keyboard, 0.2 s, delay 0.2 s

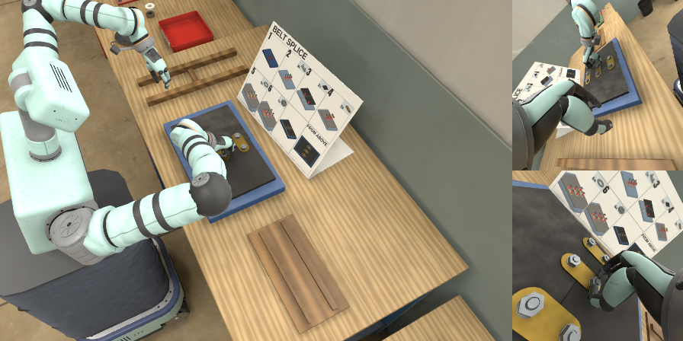R -96 991 712, 2 100 1, 89 -3 46, 6, tips 14 26 90, 15 51 92, 5 38 53. L -301 888 927, 0 100 0, -78 1 62, 17, tips 13 -19 104, 13 -60 105, 5 -37 62. Base. Camera 1887, 0 83 55, 100 0 0

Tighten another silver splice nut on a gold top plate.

R> e3 x6 L> x1
